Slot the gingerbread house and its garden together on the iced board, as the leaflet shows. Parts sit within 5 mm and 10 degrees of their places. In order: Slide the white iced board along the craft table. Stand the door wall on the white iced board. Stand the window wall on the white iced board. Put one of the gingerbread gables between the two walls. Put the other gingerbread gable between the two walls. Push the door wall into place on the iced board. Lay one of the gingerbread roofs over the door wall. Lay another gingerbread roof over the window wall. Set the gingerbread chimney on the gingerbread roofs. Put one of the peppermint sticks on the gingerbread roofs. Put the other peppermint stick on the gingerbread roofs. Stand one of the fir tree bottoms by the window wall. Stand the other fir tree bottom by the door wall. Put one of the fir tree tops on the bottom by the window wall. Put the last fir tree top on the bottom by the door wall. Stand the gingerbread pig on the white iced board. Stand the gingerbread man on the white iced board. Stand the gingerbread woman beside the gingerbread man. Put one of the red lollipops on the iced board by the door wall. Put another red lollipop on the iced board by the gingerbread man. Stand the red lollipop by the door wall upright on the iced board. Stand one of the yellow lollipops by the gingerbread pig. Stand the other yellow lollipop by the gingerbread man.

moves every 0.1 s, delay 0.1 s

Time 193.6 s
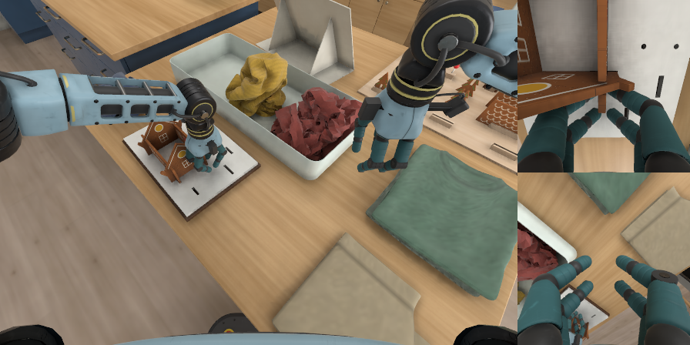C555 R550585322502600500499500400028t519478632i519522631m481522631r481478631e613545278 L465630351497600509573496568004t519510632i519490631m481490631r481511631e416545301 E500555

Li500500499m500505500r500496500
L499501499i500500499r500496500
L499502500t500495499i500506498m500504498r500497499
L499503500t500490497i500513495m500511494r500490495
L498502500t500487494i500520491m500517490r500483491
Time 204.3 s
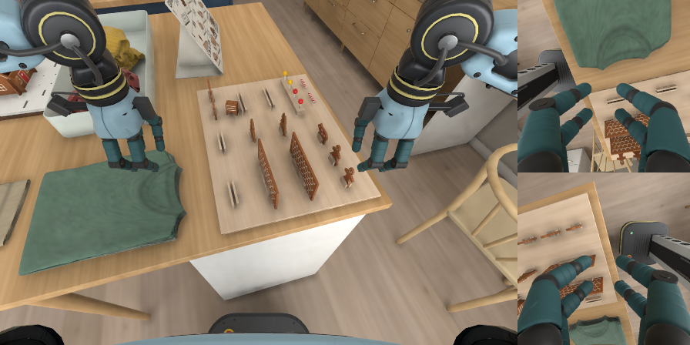C555 R550585322502600500499500400028t519478632i519522631m481522631r481478631e611545277 L449583319502600504499496600029t519523631i519478631m481477631r481523631e385526273 E500555

B506472501
B505478501
B504484501
L498500499 B502490501
B501495500
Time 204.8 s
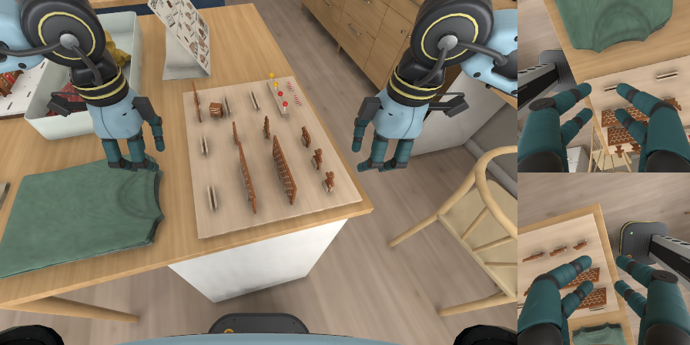C555 R550585322502600500499500400028t519478632i519522631m481522631r481478631e612545278 L449582319501600504499496600029t519523631i519478631m481477631r481523631e386526273 E500555

hold
hold
hold
hold
hold
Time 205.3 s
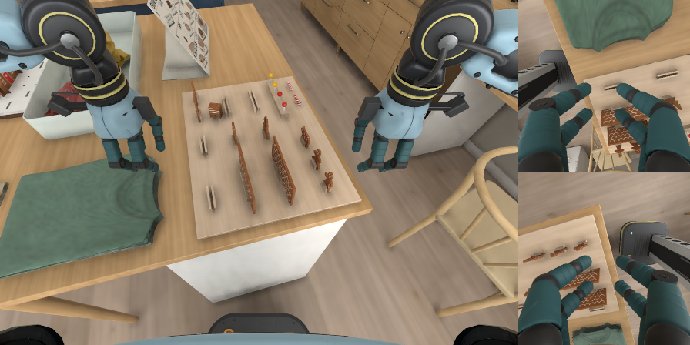C555 R550585322502600500499500400028t519478632i519522631m481522631r481478631e613545278 L450583319502600504499496600029t519523631i519478631m481477631r481523631e388526273 E500555

L516508506500515500500
L531516513500530500500
L543524519500542500500
L548526522501545500500
L549527523501546500500
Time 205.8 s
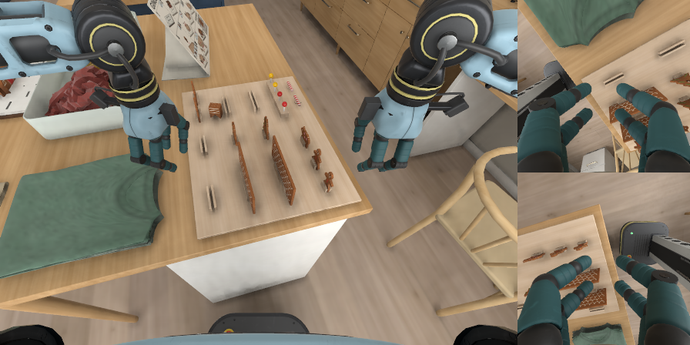C555 R550585322502600500499500400028t519478632i519522631m481522631r481478631e613545278 L459588324502600502532497595029t519523631i519478631m481477631r481523631e394526281 E500555

L549526522501546499500e544508536
L548526521501547499500
L548526521501546499500
L546529521502545499500
L543532519502540499500
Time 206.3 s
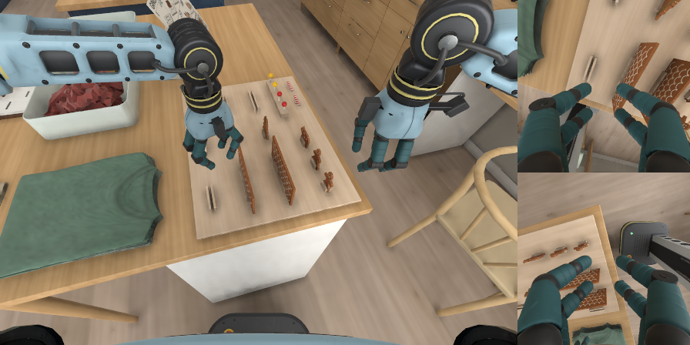C555 R550585322502600500499500400028t519478632i519522631m481522631r481478631e613545278 L479599333503600500584498554029t519523631i519478631m481477631r481523631e412530296 E500555

L534535514502528499500
L524534509
L513524504
L505513501
hold
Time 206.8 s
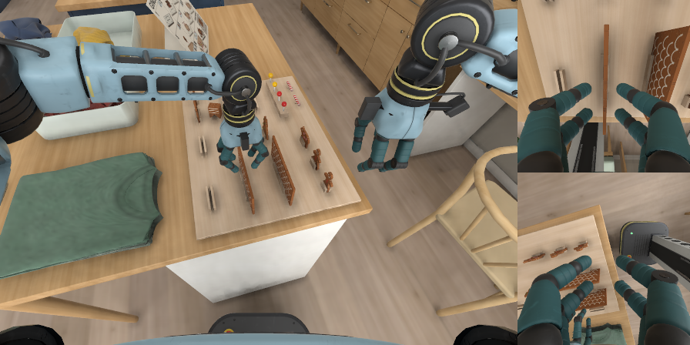C555 R550585322502600500499500400028t519478632i519522631m481522631r481478631e613545278 L491612338504600500596497526029t519523631i519478631m481477631r481523631e425538303 E500555

hold
hold
L500509499t500495500i500505500m500505500r500496500
L500517499499501500500
L500522499i500505500r500496500
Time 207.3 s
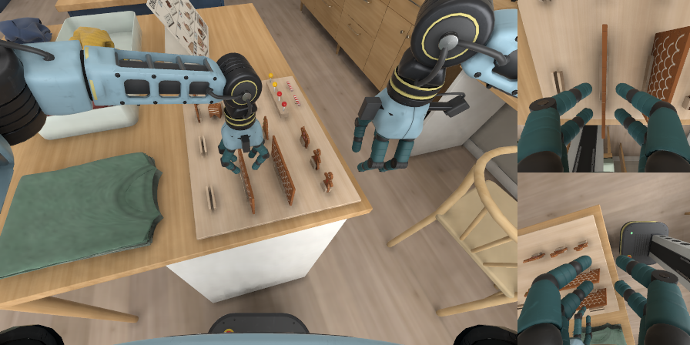C555 R550585322502600500499500400028t519478632i519522631m481522631r481478631e613545278 L491614338504600500596496526025t519521631i519479631m481479631r481521631e426539303 E500555

L500520499t500495500i500505500m500505500r500496500
L499514499t500495500i500505500m500504500r500496500
Li500505500m500504500r500496500
Lt500495500i500505500m500504500r500496500
Lt500495500i500505500m500504500r500496500
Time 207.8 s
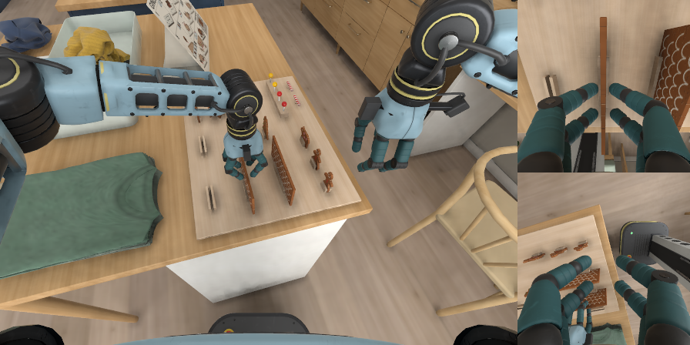C555 R550585322502600500499500400028t519478632i519522631m481522631r481478631e613545278 L491621338504600499597497525011t519514631i519486631m481485631r481516631e427543304 E500555

Li500505500m500504500r500496500
Lt500495500i500505500m500504500r500496500
Lt499500500i500501500m500504500r500496500
L499498499m500504500r500496500
L500490499t500498499i500503499m500501500r500499500
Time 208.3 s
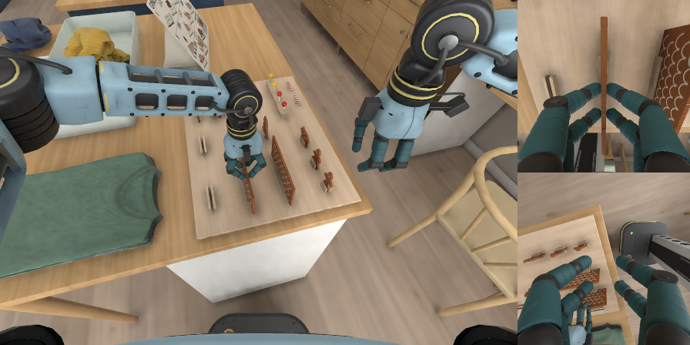C555 R550585322502600500499500400028t519478632i519522631m481522631r481478631e613545278 L491621338504600499597497525004t518510632i519490632m481490631r481511631e427543304 E500555

R497501500500502500500 L500479498t500489496i500515494m500512495r500489495
R487508508500515500500 L499467498t501482491i500526486m500523487r500478487
R474517518500530500500 L496459497500498500500t500479488i500531480m500529481r500471482
R464523525500541500500 L487458493500488500500i500531480e485476492
R460526528501545500500 L474460488500476500500r500473483e474474487
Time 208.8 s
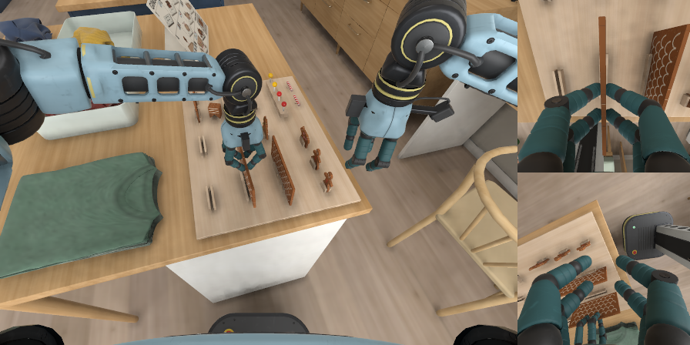C555 R546588326502600499478499402028t519478632i519522631m481522631r481478631e610546282 L491610338504600500596496527000t518507630i519492631m481492630r481508630e425539303 E500555

R459527528501546500500 L461464483500464500500
R459527527501547500500 L452468478500458500500
R459527527501547500500 L448471475499454500500
R459527528501546500500 L447472474499453500500
R461528527501544500500 L447472473499452500500
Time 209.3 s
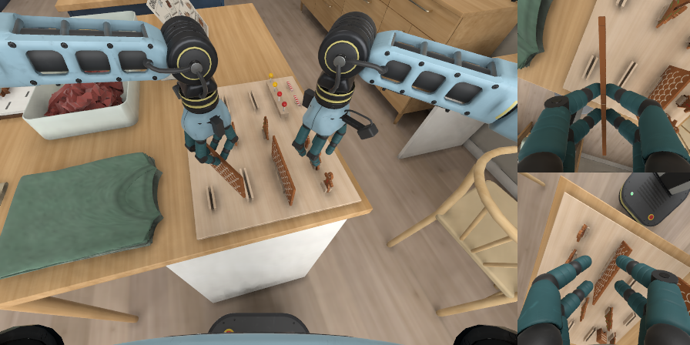C555 R531600337501600497422499437028t519478632i519522631m481522631r481478631e596549294 L475596330504600503569495572000t518507630i519492631m481492630r481508630e410529294 E500555

R463529525502541500500 L447472473499452501500e457490461
R471531520502529500500 L447472473498452501500e459493458
R479531514 L450473474498455501500
R489522508 L465481481498467500500
L482489489
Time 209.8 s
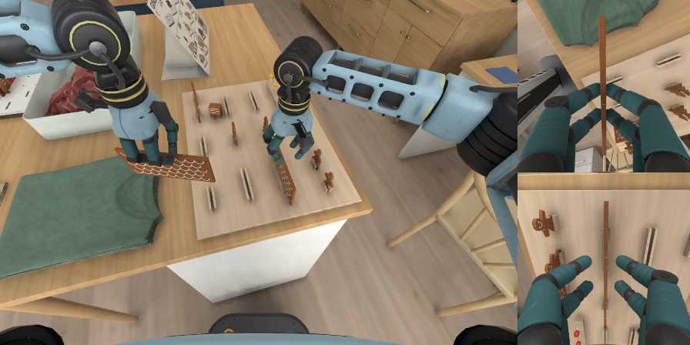C555 R519613345501600497403500477028t519478632i519522631m481522631r481478631e581554302 L453584320502600505508495600000t518507630i519492631m481492630r481508630e391526277 E500555

L495496496
hold
hold
L501500499500500501500
L500499498
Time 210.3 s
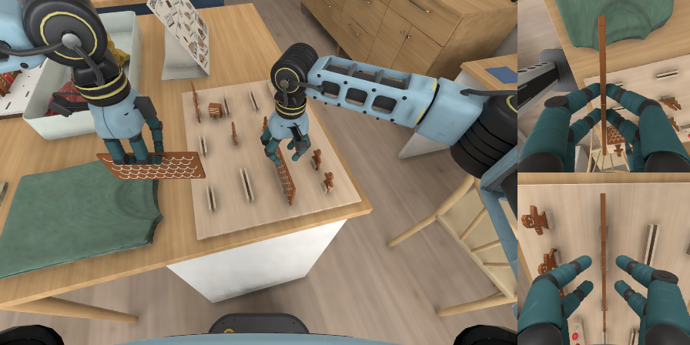C555 R518614346501600498403500477028t519478632i519522631m481522631r481478631e579556302 L450583319502600504499496600000t518507630i519492631m481492630r481508630e388526273 E500555

Lt501481490i500531479
hold
R501500499
L502499499
hold
hold
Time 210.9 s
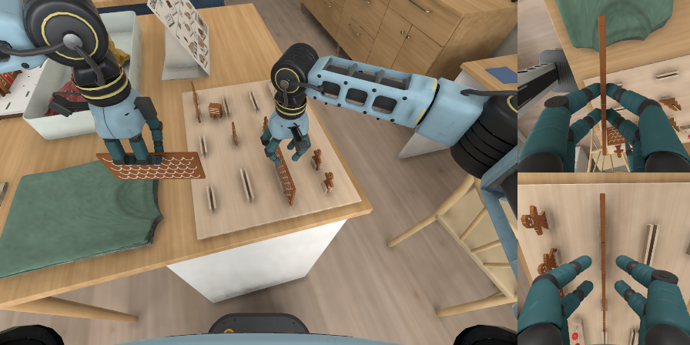C555 R518614346501600498403500477028t519478632i519522631m481522631r481478631e579556302 L450583319501600504499496600000t519507630i519492631m481493630r481508630e388526273 E500555

L501499499
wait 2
R502509497t500506500i500494500m500494500r500506500
R502518497
R502522496m500494500
R501520497500500501500t500504498i500495498m500494498r500506498
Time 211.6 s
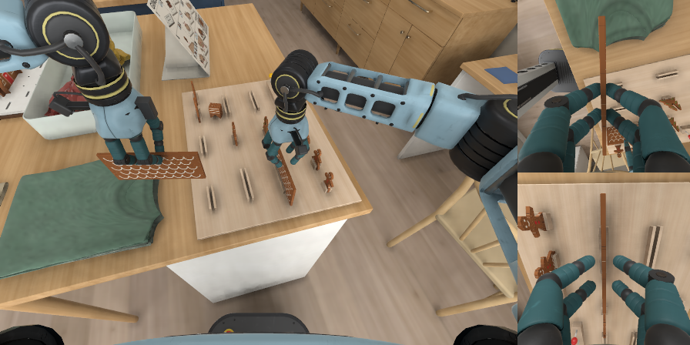C555 R519618346501600498403500477019t519483632i519518631m481518631r481482631e579557302 L450583319501600504499496600000t519507630i519492631m481493630r481508630e388526274 E500555

R501513498t500511496i500485494m500485494r500515494
Rt500506500i500495500m500495500r500505500
Rt500502501
Rt500499501i500501501m500500501r500500501
Rt500507496i500488494m500487494r500513494
Rt500518491i500474486m500474485r500526485
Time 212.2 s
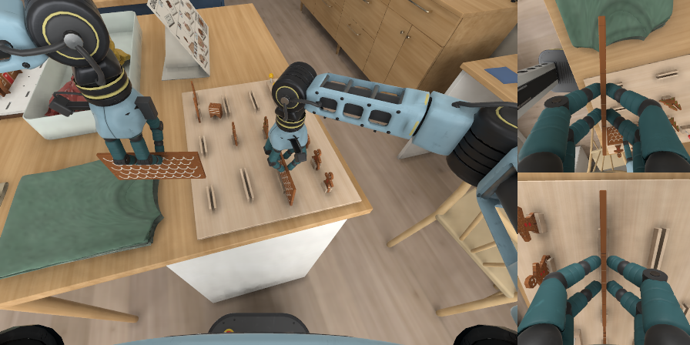C555 R519622345500600498403499477006t519489631i519511631m481511631r481489631e580559301 L450583319501600504499496600000t519507630i519492631m481493630r481508630e388526274 E500555

Rt500519490i500472484m500472483r500528483
R501498498i500475485
R501490498i500475485
R501480499
R501468499
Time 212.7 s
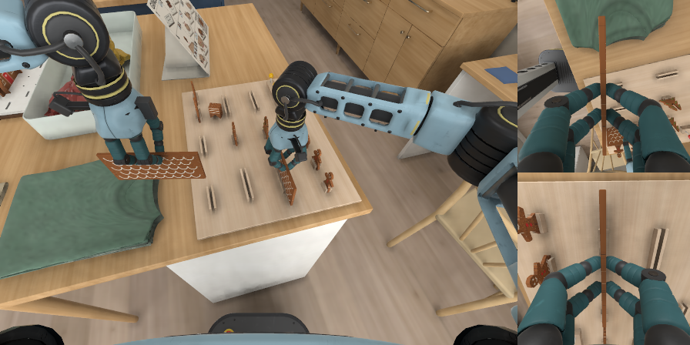C555 R519621345500600498403499477000t519492629i519508629m481508629r481492629e580559301 L450583319501600504499496600000t519507630i519492631m481493630r481508630e388526273 E500555

R504460498500498500500
R512457491500488500500
R522458483500476500500
R532463475500465500500
R539468470500458499500 Lt500482490
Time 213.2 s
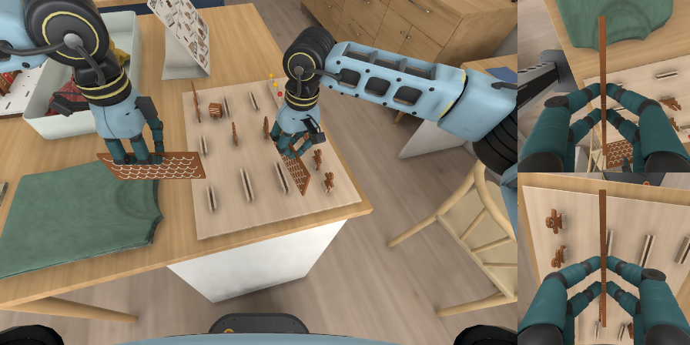C555 R523605342500600499408499461000t519492629i519508629m481508629r481492629e584553300 L450583319501600504499496600000t519507630i519492631m481493630r481508630e388526273 E500555

R542471468499454499500
R544472467499452499500 L501499499
R543471467499452499500e539488471
R543471466499452499500
R543471465499452499500
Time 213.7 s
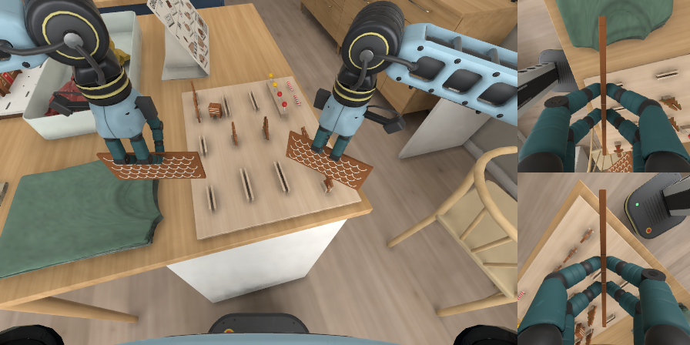C555 R539592331501600500451500413000t519492629i519508629m481508629r481492629e602548290 L450582319501600504499496600000t519507630i519492631m481493630r481508630e388526274 E500555

R541474466499455499500
R530482475499467499500
hold
hold
hold
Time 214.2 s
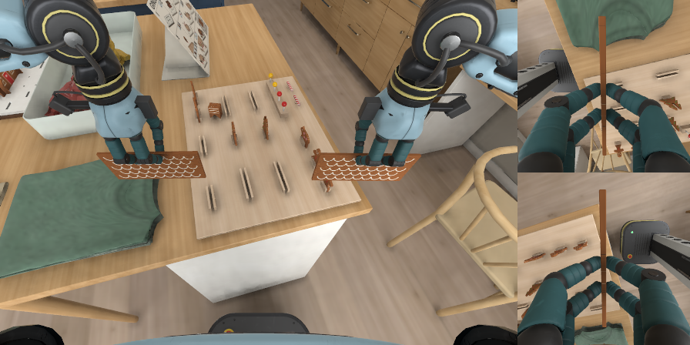C555 R550584321502600500498500400000t519492629i519508629m481508629r481492629e613545278 L450582319501600504499496600000t519507630i519492631m481493630r481508630e388526274 E500555

R500499499499500500500
hold
hold
B500501500
B499504499
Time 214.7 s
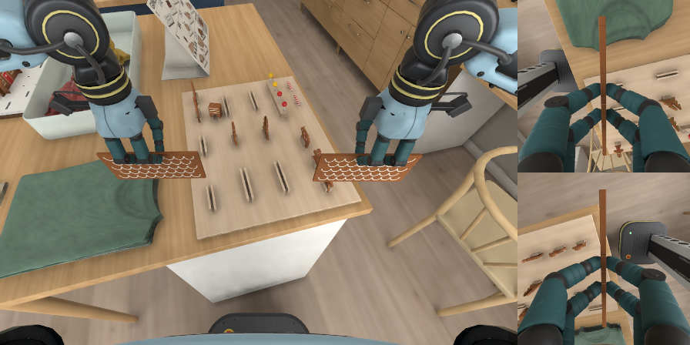C555 R550584321502600499499499400000t519492629i519508629m481508629r481492629e613545278 L450582319501600504499496600000t519507630i519492631m481493630r481508630e388526274 E500555

B497508499
R498499499 B496513498
B495518497
B494523496
B493528496
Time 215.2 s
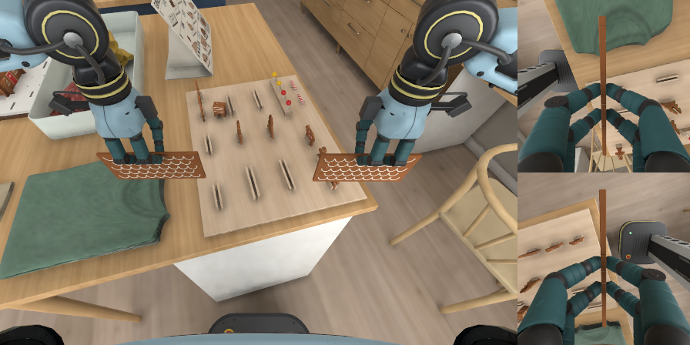C555 R550584321502600499498499400000t519492629i519508629m481508629r481492629e614545279 L450582319501600504499496600000t519507630i519492631m481493630r481508630e388526274 E500555

B491532495
B490535494
B489539494
Lt500482491m500528481 B488543494
B487547493
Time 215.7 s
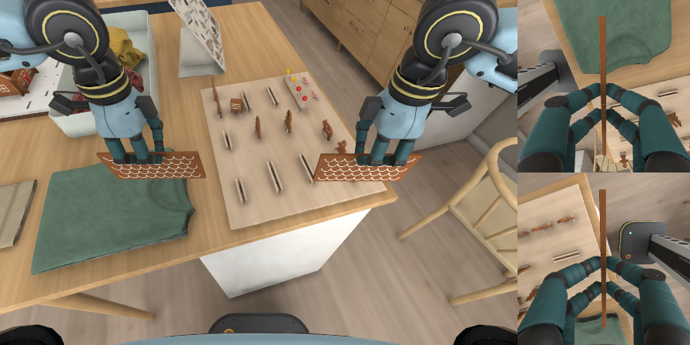C555 R550584321502600499498499400000t519492629i519508629m481508629r481492629e615545279 L450582319501600504499496600000t519507630i519492631m481493630r481508630e390526274 E500555

B486551492
B486554491
B485557491
B484560491
B483563490
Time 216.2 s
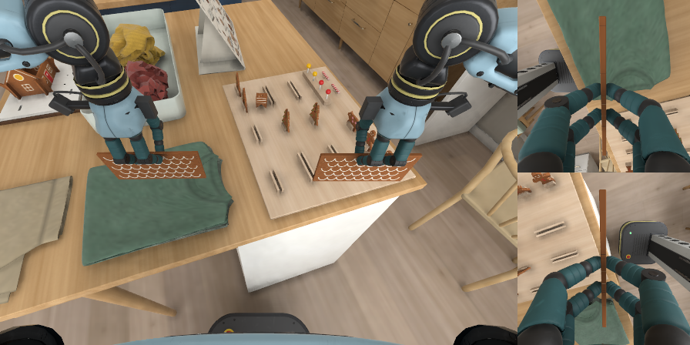C555 R550584321502600499498499400000t519492629i519508629m481508629r481492629e616545279 L450582319501600504499496600000t519508630i519492631m481493630r481508630e391526274 E500555

B482565489
B482567489
B481568489
B481570489
B481571489
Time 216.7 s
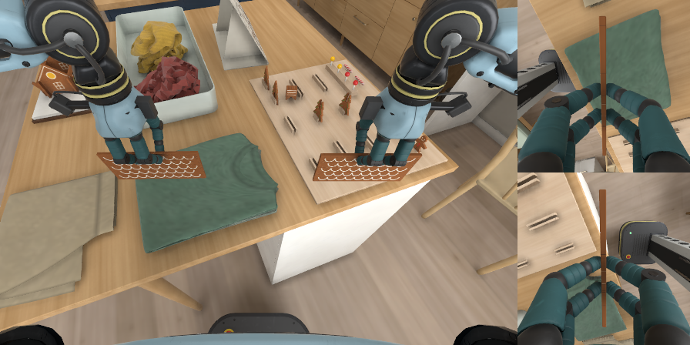C555 R550584321502600499498499400000t519492629i519508629m481508629r481492629e617545280 L450582319501600504499496600000t519508630i519492631m481493630r481508630e391526274 E500555

B481572489
Rt500516492 B480573489
B480573488
B480573488
B481573489
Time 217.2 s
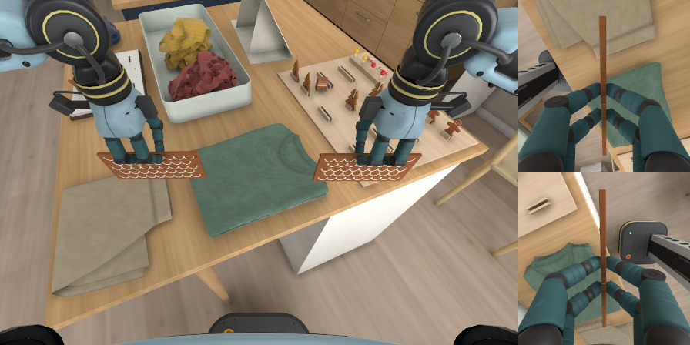C555 R550584321502600499498499400000t519492629i519508629m481508629r481492629e617545280 L450582319501600504499496600000t519508630i519492631m481493630r481508630e392526274 E500555

B481572489
B481571489
B481570489
B481569489
B482567489
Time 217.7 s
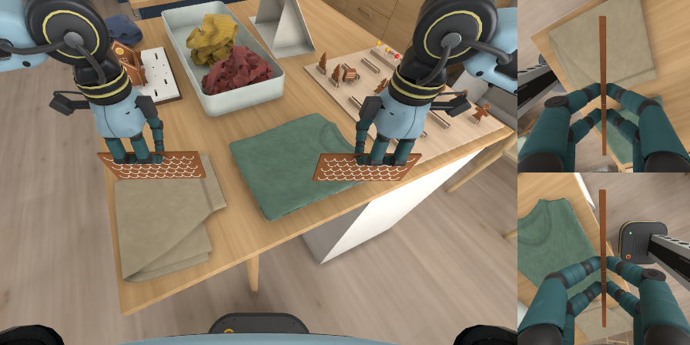C555 R550584321502600499498499400000t519492629i519508629m481508629r481492629e617545280 L450582319501600504499496600000t519508630i519492631m481493630r481508630e392526274 E500555

B483564490
B483562490
B483560490
B484557491
B486554492
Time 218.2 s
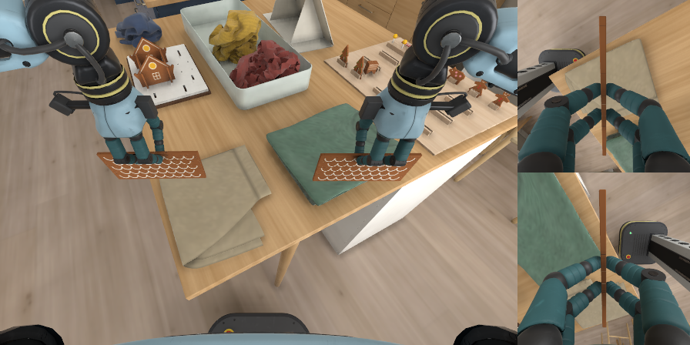C555 R550584321502600499498499400000t519492629i519508629m481508629r481492629e616545279 L450582319501600504499496600000t519508630i519492631m481493630r481508630e391526274 E500555

B487550492
B487547492
B488543493
B489539494
B490535495
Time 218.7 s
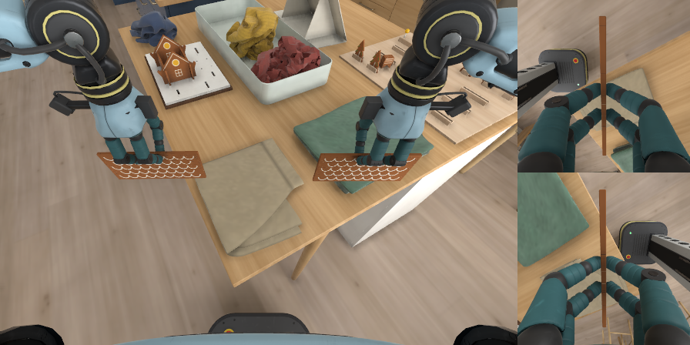C555 R550584321502600499498499400000t519492629i519508629m481508629r481492629e616545279 L450582319501600504499496600000t519508630i519492631m481493630r481508630e390526274 E500555

B491531495
B493527496
B494523496
B495518497
B496513498
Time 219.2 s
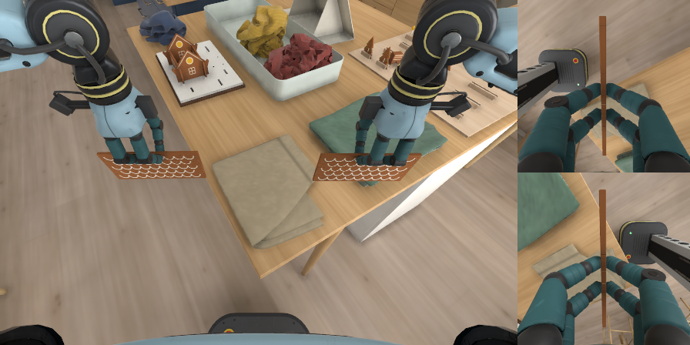C555 R550584321502600499498499400000t519492629i519508629m481508629r481492629e615545279 L450582319501600504499496600000t519508630i519492631m481493630r481508630e389526274 E500555

B498508499
B499504499
B502502500
B507504500
B512508500
